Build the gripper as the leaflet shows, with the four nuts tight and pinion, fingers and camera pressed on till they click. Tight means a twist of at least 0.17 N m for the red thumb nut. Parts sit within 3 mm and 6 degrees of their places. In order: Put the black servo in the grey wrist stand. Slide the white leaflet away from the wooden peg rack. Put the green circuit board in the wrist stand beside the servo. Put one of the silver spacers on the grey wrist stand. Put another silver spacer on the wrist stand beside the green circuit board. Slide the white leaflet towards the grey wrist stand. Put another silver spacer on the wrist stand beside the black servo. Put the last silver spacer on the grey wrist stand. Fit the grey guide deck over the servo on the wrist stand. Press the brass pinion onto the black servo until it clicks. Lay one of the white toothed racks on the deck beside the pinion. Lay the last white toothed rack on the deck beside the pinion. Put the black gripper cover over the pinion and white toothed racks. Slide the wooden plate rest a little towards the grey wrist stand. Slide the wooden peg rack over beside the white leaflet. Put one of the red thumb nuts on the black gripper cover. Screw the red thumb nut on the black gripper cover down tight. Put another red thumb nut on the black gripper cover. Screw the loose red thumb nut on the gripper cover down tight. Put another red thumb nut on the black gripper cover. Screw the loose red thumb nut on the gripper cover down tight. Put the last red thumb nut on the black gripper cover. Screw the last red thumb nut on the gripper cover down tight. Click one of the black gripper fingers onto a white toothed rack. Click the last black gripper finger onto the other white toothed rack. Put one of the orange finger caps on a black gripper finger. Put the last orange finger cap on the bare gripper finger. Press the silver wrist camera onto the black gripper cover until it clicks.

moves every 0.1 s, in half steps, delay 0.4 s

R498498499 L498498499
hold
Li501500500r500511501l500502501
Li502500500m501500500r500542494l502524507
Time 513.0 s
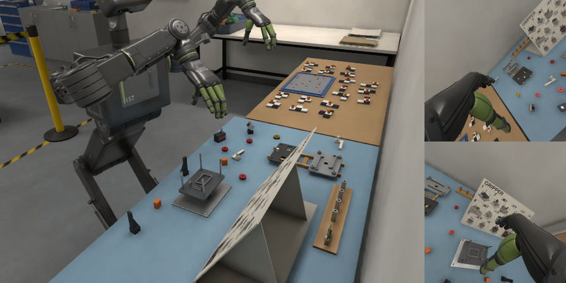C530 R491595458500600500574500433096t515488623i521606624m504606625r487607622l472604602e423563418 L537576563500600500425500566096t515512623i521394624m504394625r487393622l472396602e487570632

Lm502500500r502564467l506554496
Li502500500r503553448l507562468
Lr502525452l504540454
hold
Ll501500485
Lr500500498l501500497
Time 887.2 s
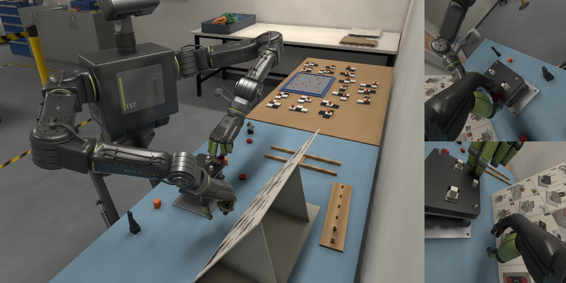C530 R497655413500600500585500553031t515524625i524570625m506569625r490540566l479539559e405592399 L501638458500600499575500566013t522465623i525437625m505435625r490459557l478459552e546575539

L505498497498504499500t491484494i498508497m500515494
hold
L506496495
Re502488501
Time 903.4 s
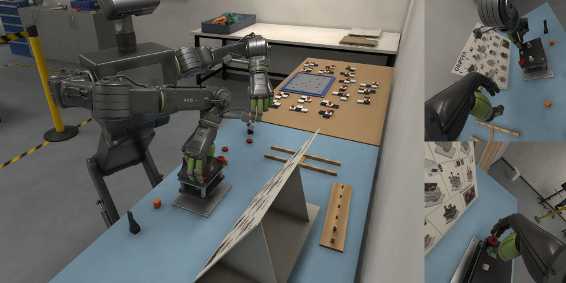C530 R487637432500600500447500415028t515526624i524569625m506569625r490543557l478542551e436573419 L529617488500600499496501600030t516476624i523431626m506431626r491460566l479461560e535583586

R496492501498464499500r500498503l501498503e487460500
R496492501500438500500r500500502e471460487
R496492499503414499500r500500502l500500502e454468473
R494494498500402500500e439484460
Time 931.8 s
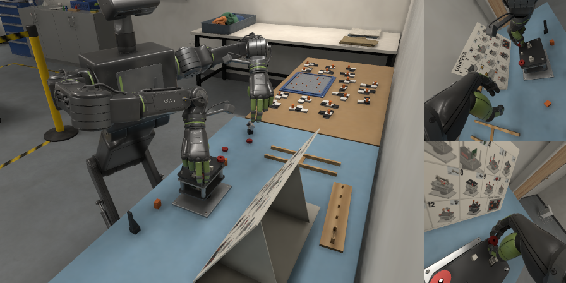C530 R487638432501600500487500401017t514530624i524562625m506562625r490543556l478542551e431570416 L529617488501600499496501600030t516476624i523431626m506431626r491460566l479461560e535583586

hold
hold
Rt502509498i499495498m500495498
Rt501504499i499498499m500498499
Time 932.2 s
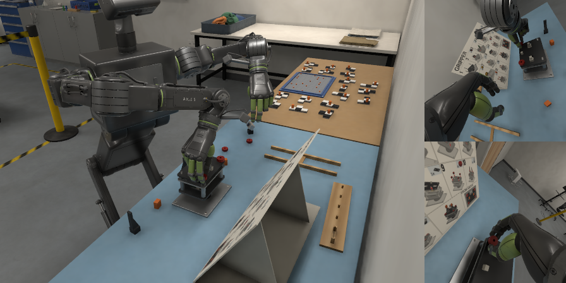C530 R487638432501600500447501415017t514530624i524562625m506562625r490543556l478542551e436571419 L529617488501600499496501600030t516476624i523431626m506431626r491460566l479461560e535583586

R499498502t500499500i500501500m500501500
Rt500497500i500503500m500503500
R497498501t500495500i500504500m500504500
Rt500496500
Rt500499500
Ri500502500m500502500r500499502l500499501
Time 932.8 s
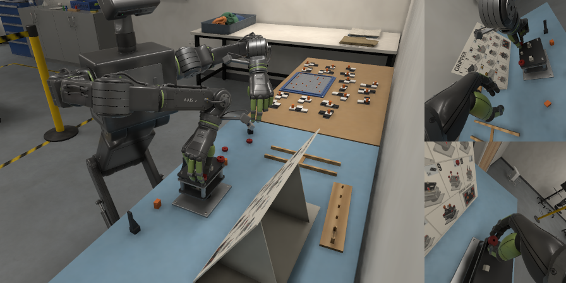C530 R487637432500600500447500415020t515529624i524564625m506564625r490543556l478542551e436571419 L529617488500600499496501600030t516476624i523431626m506431626r491460566l479461560e535583586

Rt500500501r500498506l501498505
Rr500498505l500499504
R498496499500498500500r500497505l501498504
R497494501500480500500t501499500m501500500r500498504l501498503e494482500
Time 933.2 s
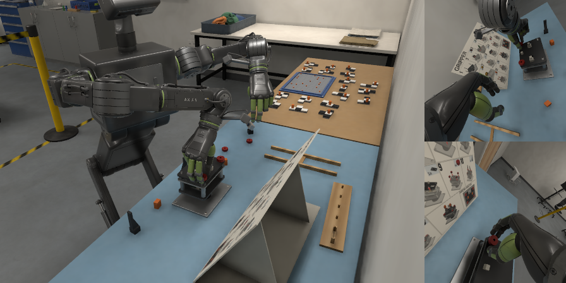C530 R487638432500600500447500415027t515526624i524568625m506568625r490543556l478542551e436571419 L529617488500600499496501600030t516476624i523431626m506431626r491460566l479461560e535583586

R496492501500458500500l501499503e484464497
R496492501501432498500r500500502e471464487
R496492499501410498500r500501502
R496494499500400500500l500500501
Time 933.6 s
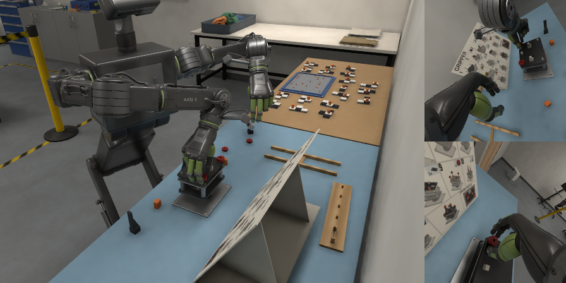C530 R487637432500600500453500412028t514525625i524569625m506569625r490539562l479539556e435570419 L529617488500600499496501600030t516476624i523431626m506431626r491460566l479461560e535583586

R496496499500400500500l500500501
R496498501501400498500r500500501l500500501
R496498501501398498500
R496498501500398500500e412510460
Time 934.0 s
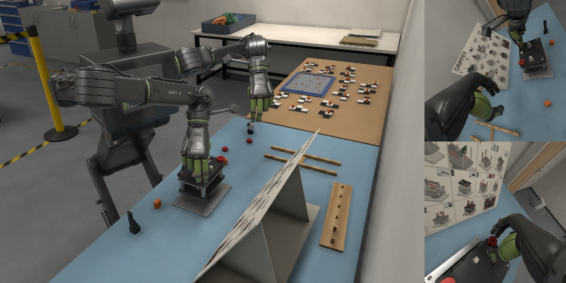C530 R487636432500600500513500401029t515525624i524569625m507569625r490540565l479539558e425564413 L529617488500600499496501600030t516476624i523431626m506431626r491460566l479461560e535583586

R496498499500398500500
R496498499501408498500e429508478
R496500499503420499500
R499498497502428501500
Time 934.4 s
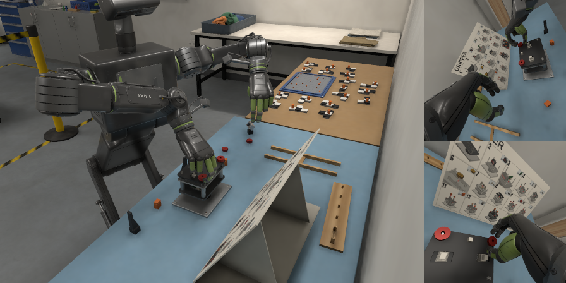C530 R487636432500600500579500439029t515525624i524569625m507569625r490540566l479539559e407565404 L529617488500600499496501600030t516476624i523431626m506431626r491460566l479461560e535583586

R499498497503432499500
R499498497501436498500
R501498498501438498500e493552487
R500498500501434498500e498586485
